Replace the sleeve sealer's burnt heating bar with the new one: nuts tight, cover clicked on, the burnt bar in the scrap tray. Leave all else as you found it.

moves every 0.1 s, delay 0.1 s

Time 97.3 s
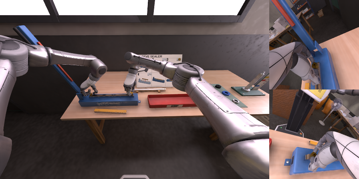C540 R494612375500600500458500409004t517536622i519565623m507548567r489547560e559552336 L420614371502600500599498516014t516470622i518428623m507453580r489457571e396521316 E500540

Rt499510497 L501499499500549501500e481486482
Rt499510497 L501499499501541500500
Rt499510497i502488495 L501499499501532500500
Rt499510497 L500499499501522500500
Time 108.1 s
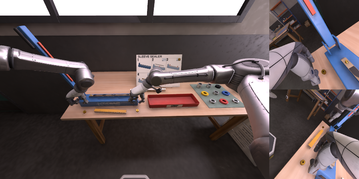C540 R504612354500600501400500495014t516529622i518572624m507547579r489543571e607538324 L413610350501600503600499494014t516471622i518427623m507453580r489457571e381514302 E500540

R476485507501526503500 L518494512506529500500
R472489508502527503500 L519496512507528499500
R470492509503527503500 L518497512508528499500
R468493509503527504500 L518497512508529499500
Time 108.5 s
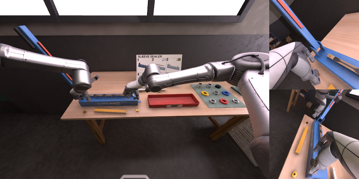C540 R495606357498600503404498529014t516529622i518572624m507547579r489543571e603538326 L420608355504599510590501457014t516471622i518427623m507453580r489457571e380512300 E500540

R468493510503527504500 L518497513508529499500e492498491
R468493510503527503500 L518497513508529499500e492500491
R467493510503527503500 L517497512507528498500e490502489
R467494509503527503500 L514497511506526497500
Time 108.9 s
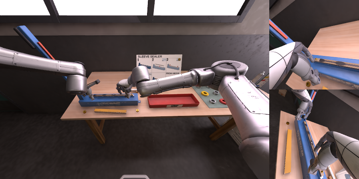C540 R481603361495600507423492564014t516529622i518572624m507547579r489543571e591547331 L428607362510598518564507423014t516471622i518427623m507453580r489457571e376512296 E500540

R470495510503526502500 L510498510504524497500
R474495510502525502500 L505501509501521496500
R480497510501523501500 L502503508498520494500
R488500510500521500500e464503503 L500504508496519493500
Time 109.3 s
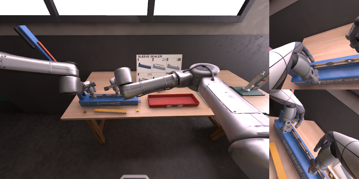C540 R467600366495599511457488590014t516529622i518572624m507547579r489543571e568552336 L433607367521596516529509405014t516471622i518428623m507453580r489457571e371513289 E500540

R494503509499518500500e471500502 L500504507496517493500
R499504508498514499500e478501501 L500503506497514494500
R501504506498512499500 L500501506498513495500
R501502506499511499500 L500501507498511495500e498508503
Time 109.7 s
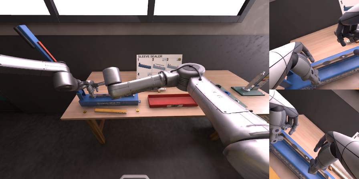C540 R464602370498599510478490597014t516529622i518572624m507547579r489543571e561552336 L434609369531595505508503400014t516471622i518428623m507453580r489457571e372512288 E500540

R500503506498511499500 L499501508498510495500
R500503505498510499500 L498502506499510496500
R500501502 L497501503500506497500
R501499500
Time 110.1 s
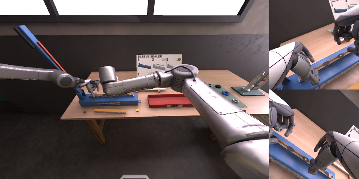C540 R464603373500600507494493600014t516529622i518572624m507547579r489543571e555553336 L433609372535594496491499400014t516471622i518428623m507453580r489457571e367520287 E500540

hold
L503499498
hold
hold
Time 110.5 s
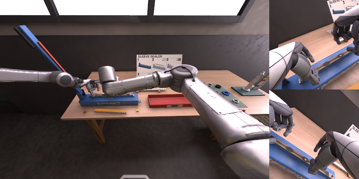C540 R464603373500600507495493600014t516529622i518572624m507547579r489543571e555553336 L433609372536593496489500401014t516471622i518428623m507453580r489457571e366522287 E500540

L500500499
R500499499 L501500498
L502499498
hold
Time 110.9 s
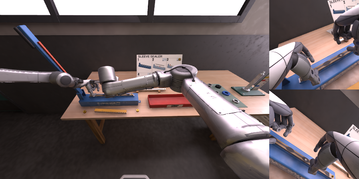C540 R464603373500600507495493600014t516529622i518572624m507547579r489543571e555553336 L433610372537593496490500401014t516471622i518428623m507453580r489457571e366522286 E500540

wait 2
Rt500499502i500502502m499500502
Rt498492508i499512509m499500515
Rt495478512i501525512m498517539
Rt494468510i504533509m498542551
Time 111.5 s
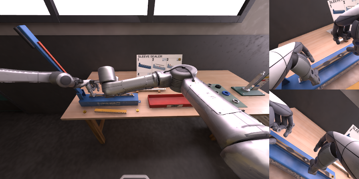C540 R464603373500600507495493600022t515525627i517580630m506546588r489543571e554553336 L433610372537593496490500401014t516471622i518428623m507453580r489457571e366522286 E500540

Rt495469504i507524503m499555539
Ri506511500m500546517
Rt499491498i505505499m502529503
Rm502514500
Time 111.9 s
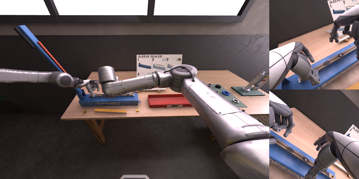C540 R464603373500600507495493600098t509492634i524609636m505603635r489543571e554553336 L433610372537593496490500401014t516471622i518428623m507453580r489457571e366522286 E500540

Rt500501500m502501500
R501502499t501505501i500497500m501492500 L501501499
R501506499t501508501i500493500m500488500 L501504499
R501509498t502510500i500491500m500489500 L502506499
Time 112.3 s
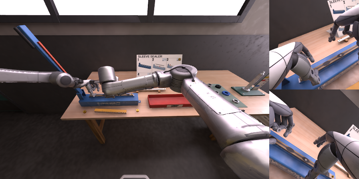C540 R464604373500600507495493600097t509494634i525609636m507605635r489543571e554554336 L433610372537593496490500401014t516471622i518428623m507453580r489457571e366523287 E500540

R502509498500501501500t502510500i500491500m500489500 L502507498e498512503
R502509499t502509500i500490500m500489500 L502507498e498513503
R501509499t502509500i500489500m500489500 L501506499e500509504
R501508498t502510500i500489500m500489500 L502504499e501506504
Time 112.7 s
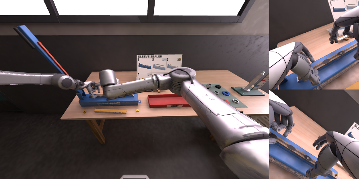C540 R464609373500600507496493600072t511506634i525597636m507591635r489543571e555557336 L433614372537593496490500401014t516471622i518428623m507453580r489457571e366526287 E500540

R502506499t502510500i500489500m500489500 L502504499e501505504
R502505499t502510500i500489500m500489500 L502504498e501505504
R501505499t502510500i500489500m500495500 L502504498e501505504
R501505499t502510500i500489500m500495500 L502503498e501505503
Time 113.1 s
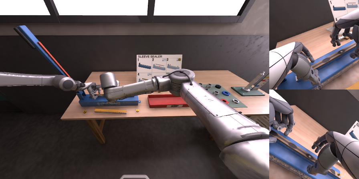C540 R464612373500600507496493600046t513518634i525583636m507578636r489543571e555559335 L433617372537593496490500401014t516471622i518428623m507453580r489457571e366527288 E500540

R501505499t501508500i500495500m500497500 L501503499e501505503
R501503499t500503500i500496500 L501502499499500500500e501504503
Rt500503500
Ri500497499m500498499r500500499
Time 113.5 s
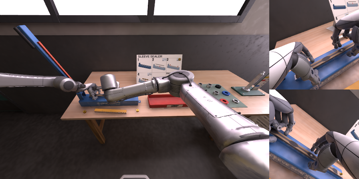C540 R464614373500600507496493600033t515526634i525575636m507574636r489543571e555560335 L433618372537593495490499401014t516471622i518428623m507453580r489457571e366527289 E500540

Rt501509498i500494499m500495498r500500497
Rt500499500i500499500m500499500r501500500
Rt500499501i500501501m500502501r500500501
Rm500503501
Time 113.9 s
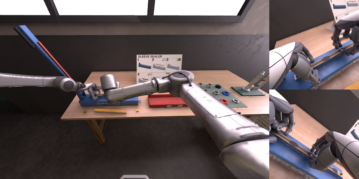C540 R464614373500600507496493600023t515531633i525570635m507571634r489543570e554560335 L433618372537593495490499401014t516471622i518428623m507453580r489457571e366527289 E500540

R502499499t500499500i500502500 L503498499
hold
L502498498
hold
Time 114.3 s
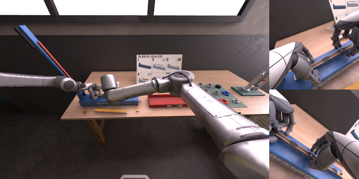C540 R464614373500600507496493600030t515528634i525574635m507574635r489543571e555560335 L434617372537593495490499401014t516471622i518428623m507453580r489457571e366527289 E500540

hold
Rt500501500i500498500m500498500 L501500499501500500500t500498500i500502500
R500499498t501504500i500495500m500495500 L500500499t501495500i501505500
hold
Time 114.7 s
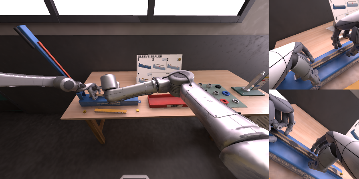C540 R464614373500600507496493600029t515528634i525573635m507573635r489543571e555560335 L433618372537593496490500401013t516470622i518428624m507453580r489457571e366527289 E500540

Rt501504500i500495500m500495500 Lt501495500i501505500
Rt500503500i500495500m500495500 Lt501495500i500505500
Ri500495500m500495500 Lt501495500i500505500
Rt500503501i500495500m500495500 Lt500501500i500505500
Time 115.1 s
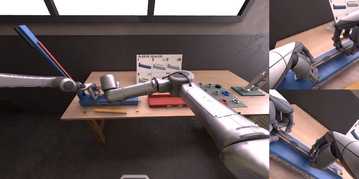C540 R464614373500600507496493600018t516533634i525567635m507566635r489543571e555560335 L433618372537593496490500401005t517465622i518434624m507453580r489457571e366527289 E500540

Rt500503501i500497500m500499500 Lt501491497i502509496m500500499r500500499
Rt501504501i500500499 Lt502480492i504518489m500500497r500500497
Rt500502499i500498499m500498499 Lt503471486i505525483m500500496
Rt502516494i499491497m499491496r500500499 Lt503472487i504524484r500500497
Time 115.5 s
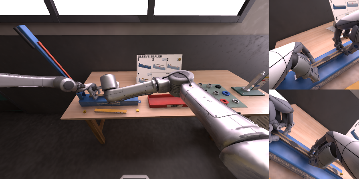C540 R464614373500600507496493600014t516535635i526565636m507565636r489543571e554560335 L433618372537593496490500401003t517464622i520436623m507453579r489457570e366527289 E500540

Rt503530487i497483494m499484492r500500497 Lt503471487i502526484m500500497r500500497
Rt505540480i496478491m499479489 Lt504471486i504525484m500500497r500500497
R501497499t505539481r500500497 L502498499t504472486m500500497r500500497
R501496499t505538481r500500497 L502497499t504472486m500500497r500499497
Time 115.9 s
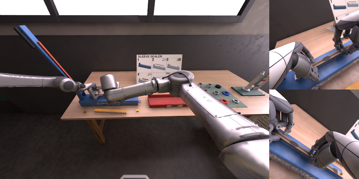C540 R464614373500600507496493600010t516537634i526563635m505564635r489543569e554560335 L433618372537593496490500401002t517463622i519437623m507453574r489456566e366527289 E500540

R501495498t505539480r500500497 L502495498t503472486m500500497r500499497
R501494497t504540480r500500497 L501494498t503471486m500500497r500499497
R501493498t504540480m505481490r500501497 L501492499t503472486m500500497r500499498
R501493498t504539480r500501497 L502492499t503471486i505524485m500499498r500499498
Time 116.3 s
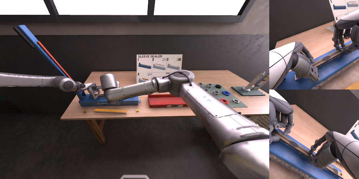C540 R464612373500600507496493600009t516537634i528562635m500563635r489544565e555559335 L433617372537593496490500401002t518463622i519437623m507453570r489455562e366526288 E500540

R501493498t504539480r500501497 L502493498t503472487m500499498r500498499
R501493498t504538480i494479490m496482491r500501497 L502494498t503472487m500499499
R500493498t504539480 L502494499t503472487m500499499
R500493498t504539480r500501499 L502493499t503472487
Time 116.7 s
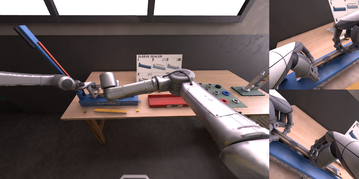C540 R464610373500600507497493600009t516537634i529562635m510563635r489545562e555558335 L433614372537593496490500401002t518463622i519437623m507452568r489454560e366526287 E500540

R500493498t504539480r500502499 L502492499t503472487
R501492498t505539480i490479490e498493501 L502493499t503472487
R501492498t505539480 L502493499t503472487
R501492498t505539480 L502493499t503473487
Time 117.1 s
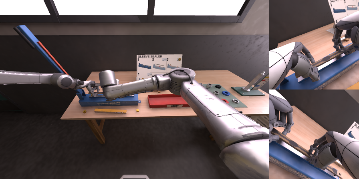C540 R464608373500600507497493600009t516537634i528563635m509563635r489547560e554556336 L433612372537593496490500401002t518462622i519437623m507451567r489453560e365525286 E500540

R501493499t505539480i502480491 L502494498t503473488
R501494500t505539480i503480492 L502494498t503473488
R501495499t504539480 Lt503473488
Rt504539480 Lt503473487
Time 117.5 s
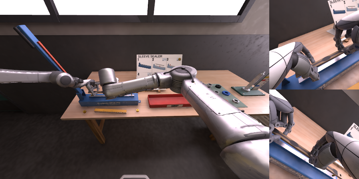C540 R464605373500600507496493600009t516537634i525563635m508563635r489547560e555554336 L433609372537593496490500401002t518462622i519437623m507451567r489453560e365524286 E500540

Rt504539480m497482490 Lt503473487
Rt504539480i495479490 L502498499t503473487
Rt504539480 Lt502479491i503519489
Rt504539480 Lt501493498i501507497
Rt504539480 Lt500501500i499500500
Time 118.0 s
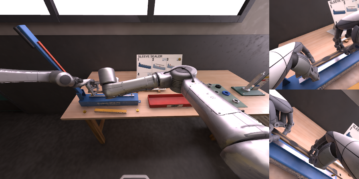C540 R464605373500600507497493600009t516537634i528562635m508562635r489547560e555554336 L433609372537593496490500401002t518462622i521436623m507451567r489453560e365524285 E500540

Rt505539480i494480491 Li499500500
Rt505539480 Li499499500
Rt505539480 Lt500499500
R501499499t505539480 Lt500502499i499497499
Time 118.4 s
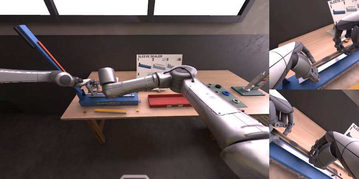C540 R464605372500600507496493600009t516537634i525563635m508563635r489547560e555554336 L433609372537593496490500401006t517465622i519435624m507451567r489453560e365524286 E500540

Rt505539480 Lt499506500i499493500m500501504r500501503
Rt504539480 Lt498511500i499488500m500502507r500501506
Rt504539480 Lt498511500i498489500m500502508
Rt504539480 Lt499507500i499493500m500501508r500501506
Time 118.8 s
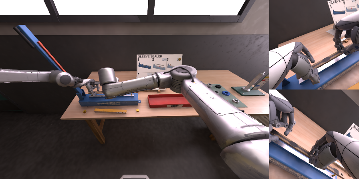C540 R464605373500600507496493600009t516537634i524563635m508563635r489547560e555554336 L433609372537593496490500401017t516472622i518426623m507453572r489454565e365524286 E500540

Rt504539480 Lr500502505
Rt504539480 Lm500499504r500502504
Rt504539480
R503498499t504539480 L501498498r500500501
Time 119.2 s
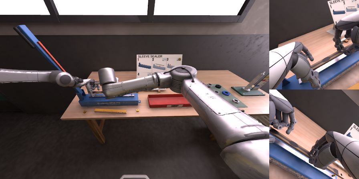C540 R464605373500600507496493600009t516537634i524563635m508563635r489547560e555554336 L433609372537593496490500401024t515477622i517421623m507453579r489456570e365524286 E500540

R511495499t504539480 L501492498r500500501
R521492499t504539480 L502484499
R533491500t504539480 L503480499
R542491500t504539480e537496499 L503480499
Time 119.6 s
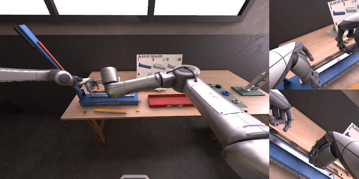C540 R470603373500600507496493600009t516537634i524563635m508563635r489547560e563553336 L433605372537593496490500401024t515477622i517421623m507453580r489456571e365522284 E500540

R548494499500499500500t504539480e543494497 L504483499
R550497499t504539480 L507486501501499500500
R552500499t504539480 L516491506502498500500e512488513
R552500500t504539480 L526495510504496501500e522481523
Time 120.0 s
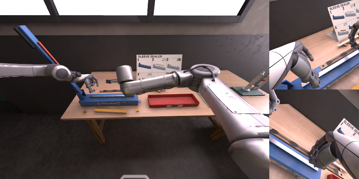C540 R490602373499600508495492600009t516537634i524563635m508563635r489547560e584552334 L435599373537593497491501400024t515477622i517421623m507453580r489456571e367518285 E500540

R553501500t504539480 L535499514505495501500e534474532
R553500499t504539480 L540501516506494501500e542474537
R553500499t503539480 L542501516506494502500e539486536
R552499499500499499500t503539480 L542501516507493502500e530503533
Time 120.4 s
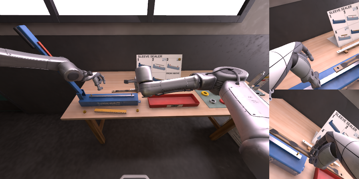C540 R509602374499600507495493600009t516537634i524563635m508563635r489547560e599552328 L447599380537593505497507400024t515477622i517421623m507453580r489456571e377510295 E500540

R552500499t503539480 L541502517507493502500e528513533
R553500499t503539480 L541502518507494502500e530516533
R553500499t503539480 L539506518505495503500e534514532
R552501499t503539480 L536509517502496504500
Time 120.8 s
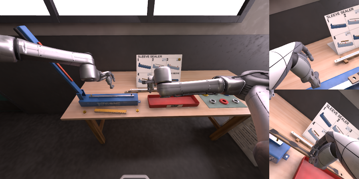C540 R532603374500600508494492600009t516537634i524563635m508563635r489547560e619550317 L464600388534593517505516401024t515477622i517421623m507453580r489456571e389513308 E500540

R551501500t503539480 L531511515500497506500
R550502499t503539480e531492467 L526512514499498507500
R545505498t503539480 L523514514497499508500
R540507498t503539480 L521516513495500508500
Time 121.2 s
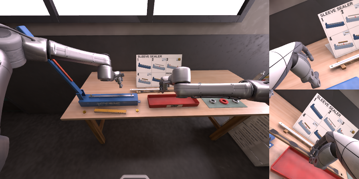C540 R554604374500600507494493600009t516537634i524563635m508563635r489547560e634547302 L477605396526595518508516402024t515477622i517421623m507453580r489456571e404516319 E500540

R536509499t503539480 L520517513494501509500
R533510500500499500500t503539480 L520518514494501509500
R532512500t503539480m498481490 L520519514494501510500
R531513500t503538480 L519519513494501509500
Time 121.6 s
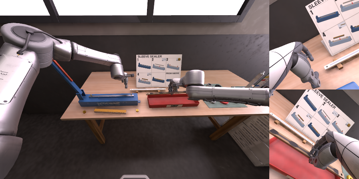C540 R570608375500600507493493600009t516537634i524563635m508563635r489547560e642546291 L486613402513599509506508400024t515477622i517421623m507453580r489456571e420520327 E500540

R525511500t503539480 L516516510495501508500
R517508500t503539481i497481492e504499493 L512512508496501506500
R508503499t503539481 L506506504
Rt503539481 L500502500500500501500
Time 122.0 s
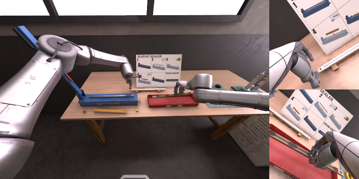C540 R582614375500600507493493600009t516537634i525562635m511563635r489547560e645546285 L493621407500600499504499400024t515477622i517421623m507453580r489456571e433529332 E500540

Rt503539480
Rt503539480
R500499499t503539480m495480489
Rt503539480
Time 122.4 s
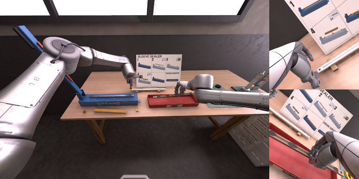C540 R582614375500600507493493599009t516537634i525562635m510563635r489547560e646546285 L493621407500600499504499400024t515477622i517421623m507453580r489456571e434528332 E500540

Rt503539480 L498499499
Rt503539481i498480491m500482491 L497499500
Rt503539480m501483491 L497499499
Rt503539480
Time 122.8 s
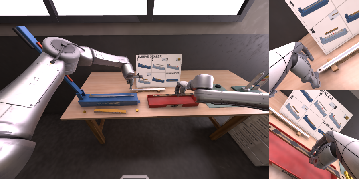C540 R582614375500600507493493599009t516537634i526562635m508563635r489547560e646546285 L493621408500600499504499400024t515477622i517421623m507453580r489456571e434528332 E500540

Rt503539481i495484493m496480489
Rt503539481i495484493 L499499499
R498501498500501500500t503539481
R496507497500504501500t503539481i496481492m498481490
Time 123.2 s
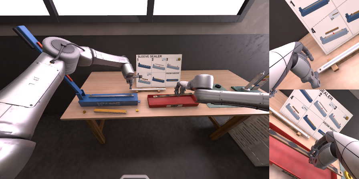C540 R582614375500600507493493599010t516537634i526563635m507563635r489547560e646546285 L492621407500600499504499400024t515477622i517421623m507453580r489456571e433528332 E500540

R495512496500506501500t503539481i496482492
R495514496500506500500t503539481
R496515497500505500500t503539481i497480491m503484492
R497514498500504500500t503539480i496481492
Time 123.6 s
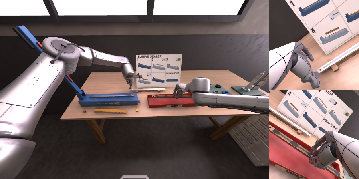C540 R581620374500600507501493600009t516536634i526562635m502562635r489547560e645551287 L492621407500600499504499400024t515477622i517421623m507453580r489456571e434528332 E500540

R498514498t502539480
R498514498t502539481m500482490
R498513498t502538481m499481489
R498509498t502538481m497480489
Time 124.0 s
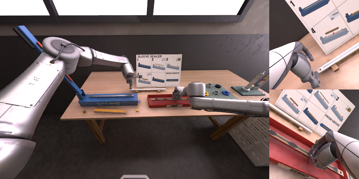C540 R580626374500600507504493600010t516537634i527562635m508563636r489547560e644555287 L492621407500600499504499400024t515477622i517421623m507453580r489456571e434528332 E500540

R499506499t502538480i495483492m494479488
R499505499t502539480
R499503499t503539480i496483492
Rt503538481i497481491m497480489
